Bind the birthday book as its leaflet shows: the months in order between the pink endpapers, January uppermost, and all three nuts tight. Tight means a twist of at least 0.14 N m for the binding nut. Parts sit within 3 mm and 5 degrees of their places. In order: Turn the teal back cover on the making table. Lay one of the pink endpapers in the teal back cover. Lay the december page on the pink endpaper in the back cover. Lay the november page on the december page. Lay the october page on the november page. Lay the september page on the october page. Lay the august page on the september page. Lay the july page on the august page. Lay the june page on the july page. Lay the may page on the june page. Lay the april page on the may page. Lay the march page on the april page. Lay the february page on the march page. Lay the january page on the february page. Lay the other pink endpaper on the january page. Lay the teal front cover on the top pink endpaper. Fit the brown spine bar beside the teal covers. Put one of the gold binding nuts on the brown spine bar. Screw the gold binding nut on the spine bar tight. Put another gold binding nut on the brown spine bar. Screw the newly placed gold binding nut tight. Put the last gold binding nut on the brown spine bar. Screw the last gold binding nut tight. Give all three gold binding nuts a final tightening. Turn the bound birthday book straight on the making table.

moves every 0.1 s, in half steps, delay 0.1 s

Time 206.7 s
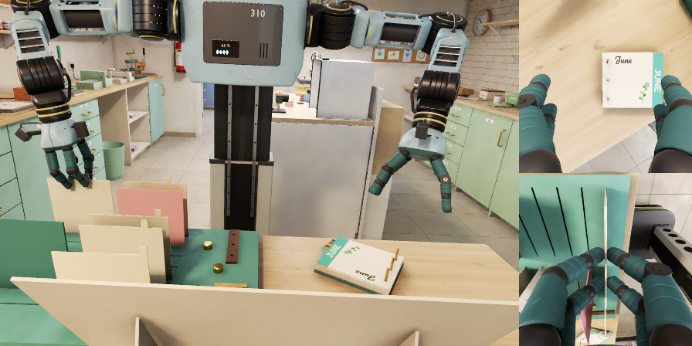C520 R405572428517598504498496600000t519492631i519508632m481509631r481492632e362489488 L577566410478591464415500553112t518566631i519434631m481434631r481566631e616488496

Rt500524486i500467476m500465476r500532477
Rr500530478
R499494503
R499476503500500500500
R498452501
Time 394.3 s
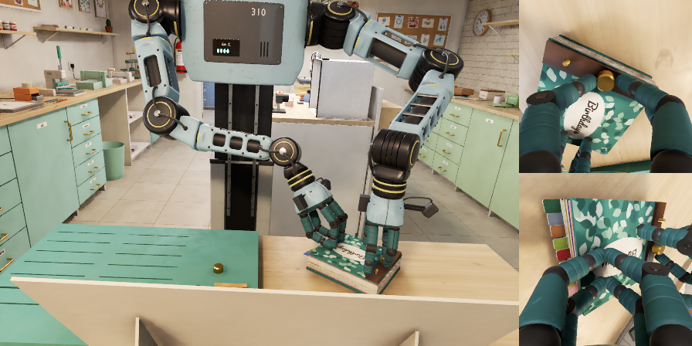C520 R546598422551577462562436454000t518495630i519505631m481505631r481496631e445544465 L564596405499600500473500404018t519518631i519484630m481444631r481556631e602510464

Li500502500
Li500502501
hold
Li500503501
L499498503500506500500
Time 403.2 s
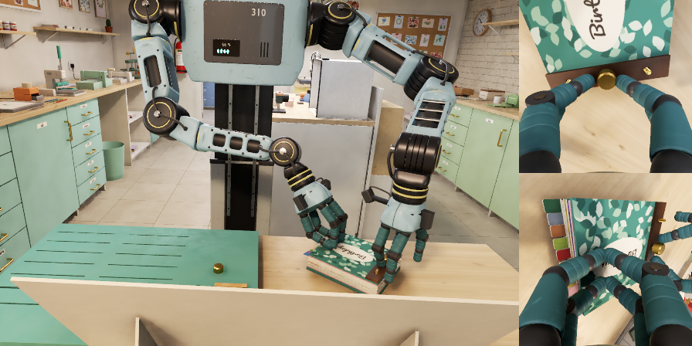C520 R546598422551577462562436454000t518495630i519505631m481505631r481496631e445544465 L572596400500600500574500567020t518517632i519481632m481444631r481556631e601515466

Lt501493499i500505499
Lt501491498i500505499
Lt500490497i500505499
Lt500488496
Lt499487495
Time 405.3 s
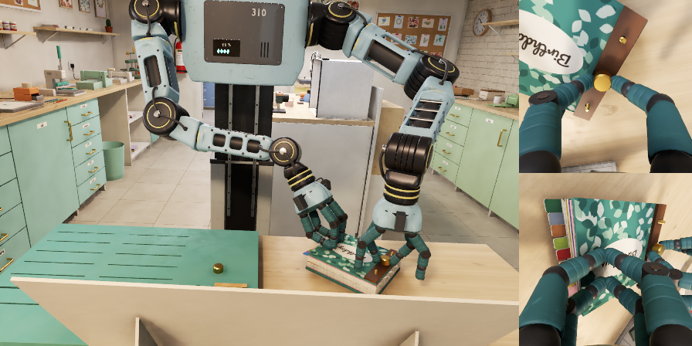C520 R546598422551577462562436454000t518495630i519505631m481505631r481496631e445545465 L567596399500600499595500470014t518512632i519481633m481444631r481556631e599514463

L481498514500596500500
L484498515500596500500
L486498517500596500500
L487498519500596500500e506488498
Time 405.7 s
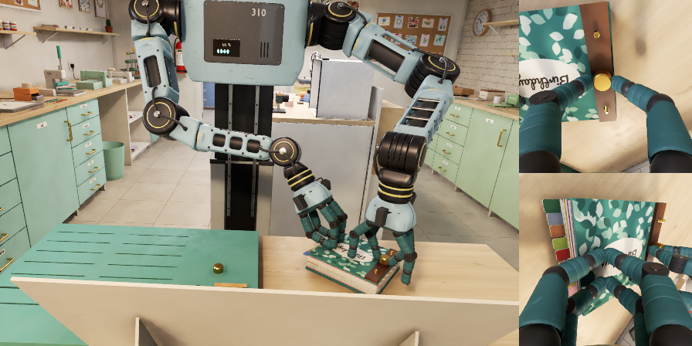C520 R546598422551577462562436454000t518495630i519505631m481505631r481496631e445545465 L565596400500600499566499425014t518512632i519481633m481444631r481556631e600513463

L489498520500596500500
L492500521500596500500
L496500520500596500500
L498500520502594499500
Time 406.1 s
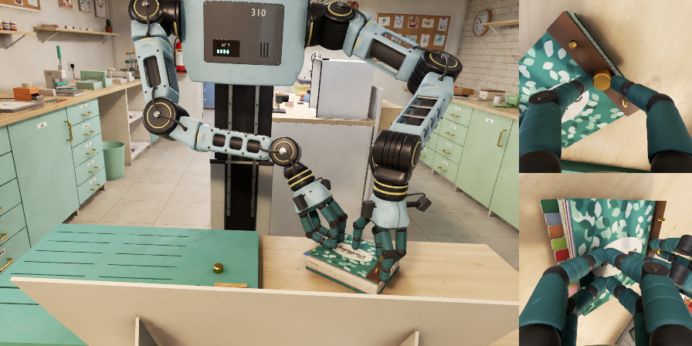C520 R546598422551577462562436454000t518495630i519505631m481505631r481496631e445545465 L564596403499600499517499401015t518511631i519480633m481444631r481556631e601512463

L502498518502588499500t501501500
L504498513499578498500t502503500
L507498510497564499500t502506501
L506498506498550501500t502505501
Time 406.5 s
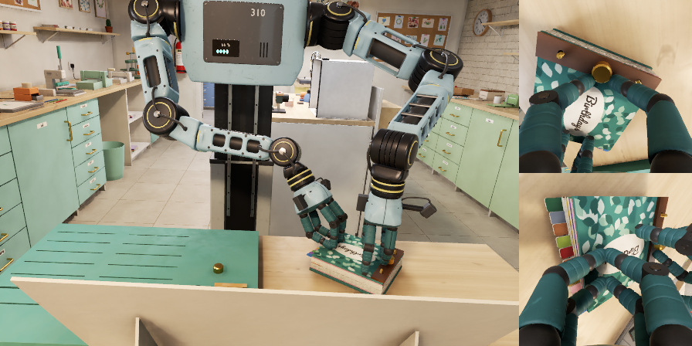C520 R546598422551577462562436454000t518495630i519505631m481505631r481496631e445545465 L563596405499600500474500403013t519511631i519481633m481444631r481556631e602510464

L504498505500532500500t500501500
Lt499498500i500504499
Lt497495499
Lt498496500
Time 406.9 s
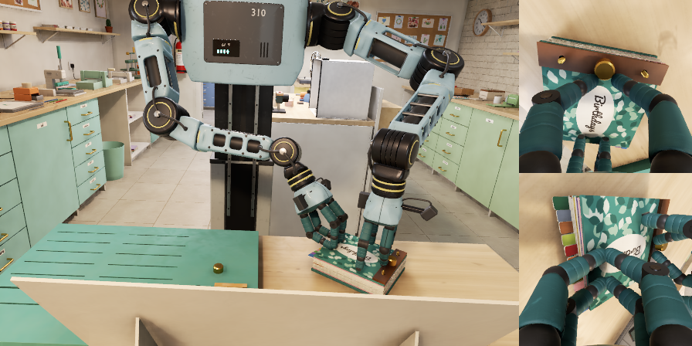C520 R546598422551577462562436454000t518495630i519505631m481505631r481496631e445545465 L564596407499600500453500412012t519513631i519485633m481444631r481556631e603510465

Lt500499500
hold
Lt501506499i500496500
Li500497499
Lt500507500i500497499
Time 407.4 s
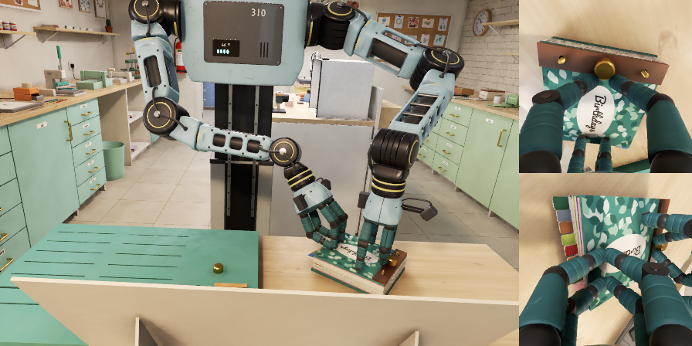C520 R546598422551577462562436454000t518495630i519505631m481505631r481496631e445545465 L564596407499600501453500412011t519512631i519485633m481444631r481556631e603510465

Lt500507501i500496500
Li500494501
Li500493501
Li500494501
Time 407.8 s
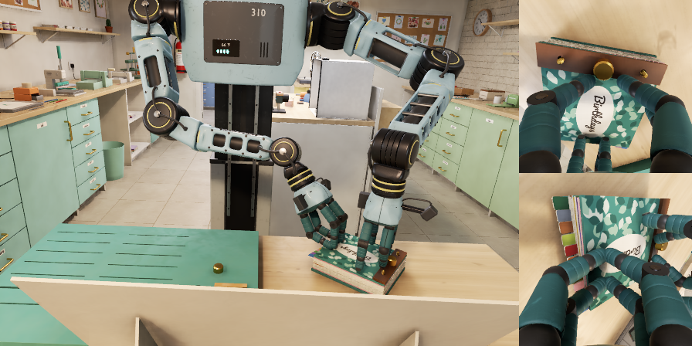C520 R546598422551577462562436454000t518495630i519505631m481505631r481496631e445545465 L564596406499600500453500412023t519520631i519481632m481444631r481556631e603510465

Li500497501
L500498500i500501501
Li500503501
hold
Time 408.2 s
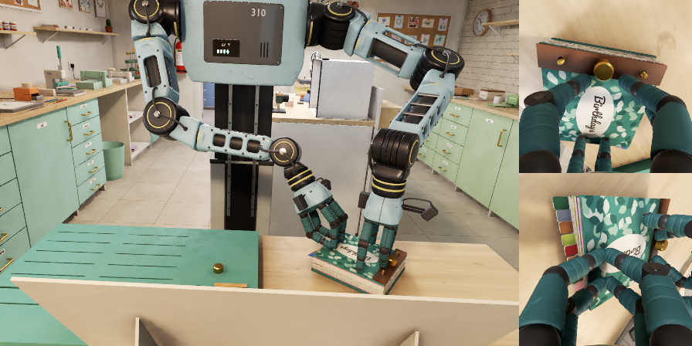C520 R546598422551577462562436454000t518495630i519505631m481505631r481496631e445545465 L564596406499600500453500412028t519521631i519477633m481444631r481556631e603510465

Li500505500
Li500507499
Li500507498
Li500506498
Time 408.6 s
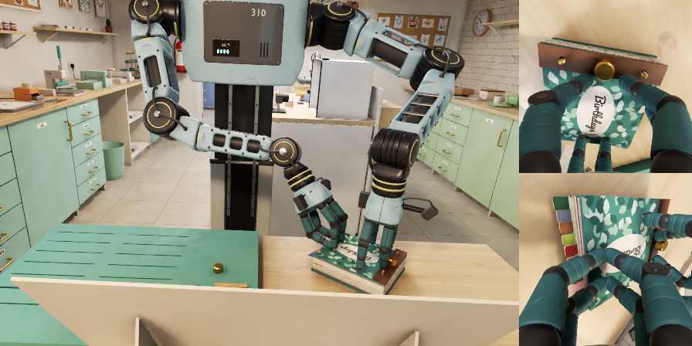C520 R546598422551577462562436454000t518495630i519505631m481505631r481496631e445545465 L564596407499600501453500412026t519521631i519479634m481444631r481556631e603510465

Li500504499
R494506500 L501498497i500503499
L503498497i500501499
R494508500 L506500498i500500499
R496510499 L510500497i500499499
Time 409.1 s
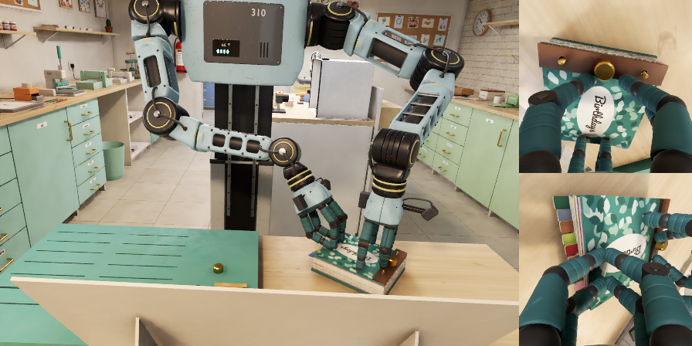C520 R546598422551577462562436454000t518496630i519505631m481505631r481496631e445545465 L564596406499600501453500412024t519521631i519481633m481444631r481556631e603510465

L511500496
R498512501t500521487m500465474 L511500495
R496514501i500466475 L511500495t499500499i500499500
L511500495
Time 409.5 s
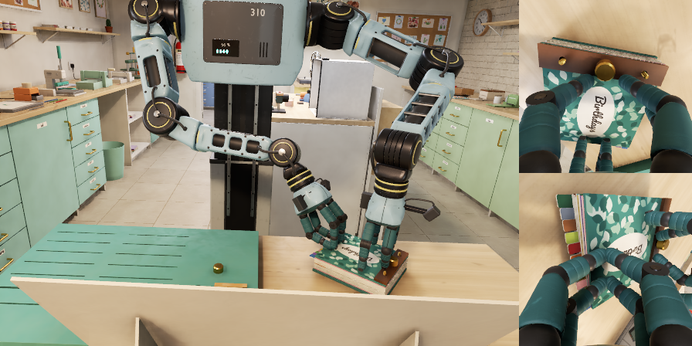C520 R546599422551577462562436455000t518496630i519505631m481506632r481497630e445545465 L565596406498600501453500412025t519521631i519480632m481444631r481556631e603510465

Li500499501
Li500501501
L510500497t501500501i500502501
hold
hold
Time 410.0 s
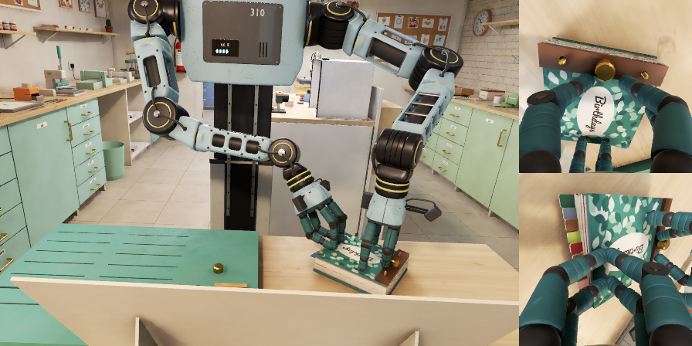C520 R546599422552577461562436455000t518497629i519506631m481506632r481497630e445545465 L565596406498600501453500412024t518521631i519481633m481444631r481556631e603510465

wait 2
L505500496i500500499
L504500499i500499499
L502498499i500497499
L501498502
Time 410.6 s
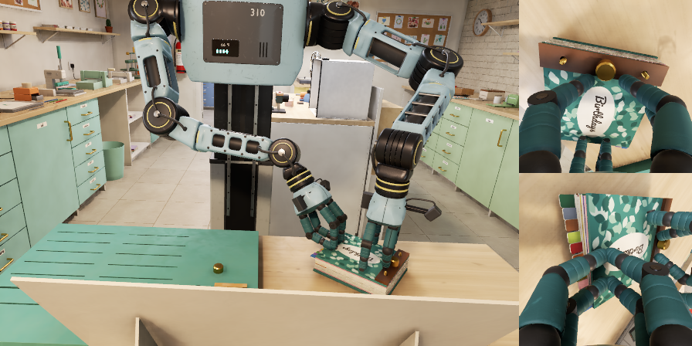C520 R546599422551577462562436454000t518496629i519506631m481506632r481497630e445545465 L565596406498600501453500412024t519521631i519481632m481444631r481556631e603510465

Re500492487 Li500497500
Re498484473 Li500498501
R497512499e496482468 L500498500i500500501
R497510499 L498496501i500501500
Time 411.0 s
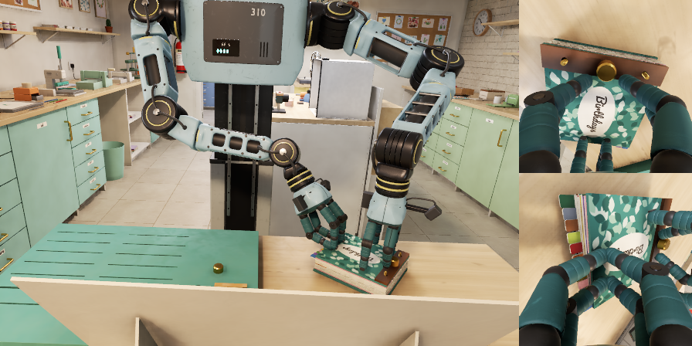C520 R546599422551577461562436455000t518496629i519506631m481506632r481497630e445544464 L565596406499600500453500412027t519521631i519478633m481444631r481556631e603509465

R496506499 L497492499i500501499
R496502499 Li500500499
R496496499 L500496500
R496490501 L502498499i500500499
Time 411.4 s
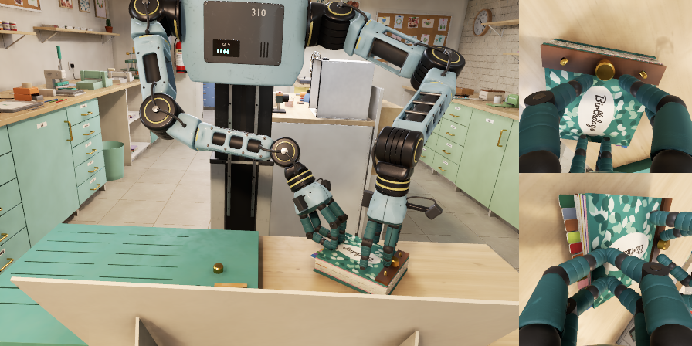C520 R546599422551577462562436454000t518496629i519505631m481506632r481497630e444542461 L565595406499600500453500412026t519521631i519479632m481444631r481556631e603509465

R498486501 Li500500499
R502482499 L504500499
R508484498 L504500501
R511490496 L506500500
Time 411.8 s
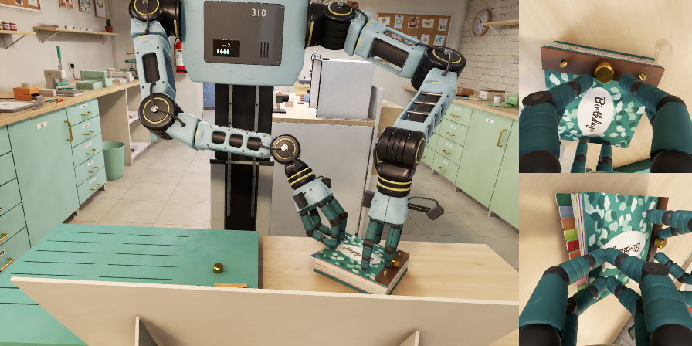C520 R546597422551577462562437454000t518496630i519505631m481506632r481497631e444542460 L566595405499600500453500412026t519521631i519479631m481444631r481556631e603509465

R513494496 L506500498
R515498495
R514502498 L502500499
R510508499
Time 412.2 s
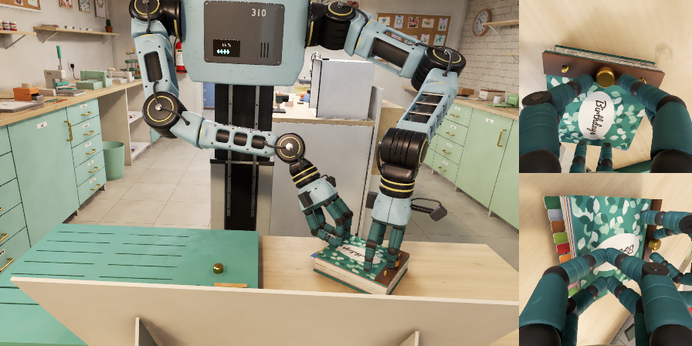C520 R548596421551577462562437454000t518496630i519505631m481506632r481497631e446541460 L567596405499600500453500412026t519521631i519479631m481444631r481556631e603509465

R504512501 L501500502
R503514501e509492495
R500514500
R498510501
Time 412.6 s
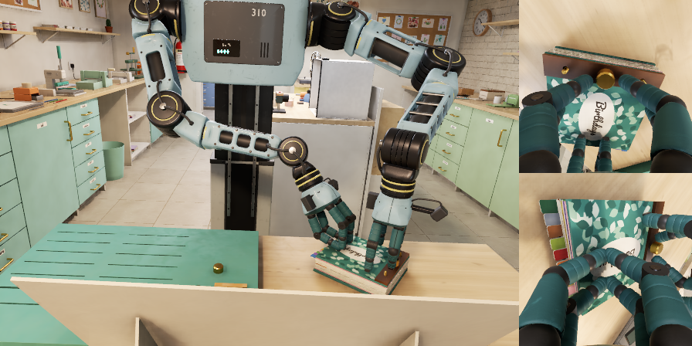C520 R550598420551577462562437454000t518496630i519505631m481506632r481497631e449541460 L568596405499600500453500412026t519521631i519479631m481444631r481556631e603509465

R496510501
R496510501
hold
hold
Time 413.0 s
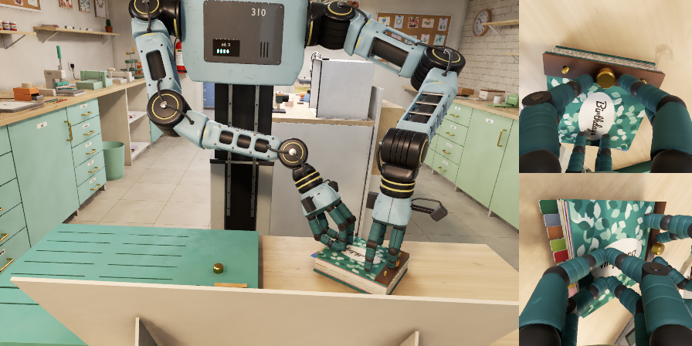C520 R550599420551577462562436454000t518496629i519505631m481506632r481497630e449540460 L567596405499600500453500412026t519521631i519479631m481444631r481556631e603509465

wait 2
Lt500497500i500503500
Lt500493500i500503501
Lt500493500i500503501
Lt500494500i500504500
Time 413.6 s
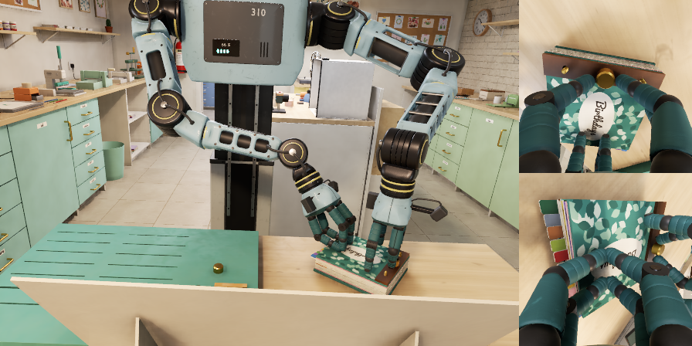C520 R550599420551577462562436454000t518496629i519505631m481506632r481497630e449540460 L567596405499600500453500412019t519517631i519481631m481444631r481556631e603509465

Lt499493499i500505500
Lt499491498i500505499
Lt499489497i500506499
Lt500488496
Lt500489495i500507498
Lt501490496
Lt501492496
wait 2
L502498506500512500500
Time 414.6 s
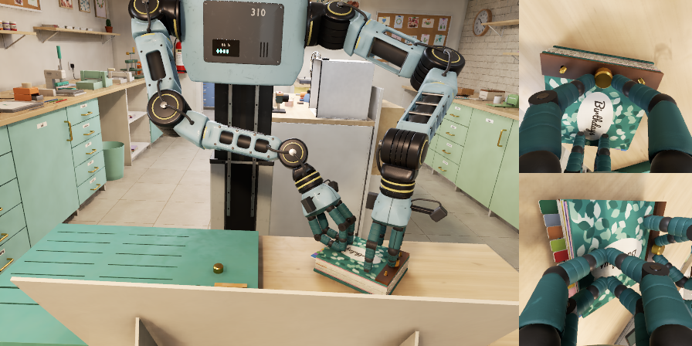C520 R550599420551577462562436454000t518496629i519505631m481506632r481497630e449540460 L567596405499600500453500412015t519513631i519482632m481444631r481556631e603509465

L504498507500526500500
L505498511499544498500
L508498512499558498500
L510500513499574498500
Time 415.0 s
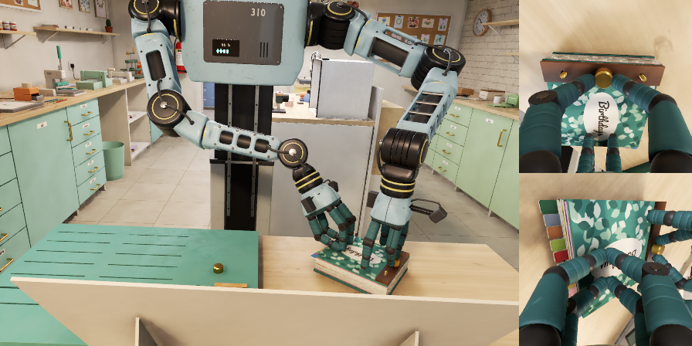C520 R550599420551577462562436454000t518496629i519505631m481506632r481497630e449540460 L567596405499600500442499418015t519513631i519482632m481444631r481556631e603509466

L512500513500586500500
L514498512500594500500
L516498512500598500500
L518498509500600500500
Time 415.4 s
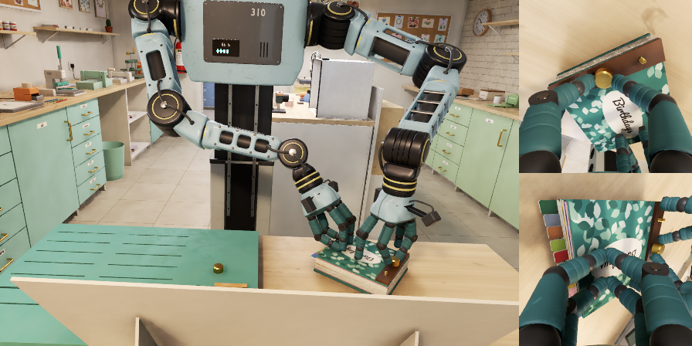C520 R550599420551577462562436454000t518496629i519505631m481506632r481497630e449540460 L569596407499600500409499458014t519513631i519482632m481444631r481556631e605508467

L519498507500600500500e507486502
L520498504500600500500
L520498502500600500500
L520498498500600500500
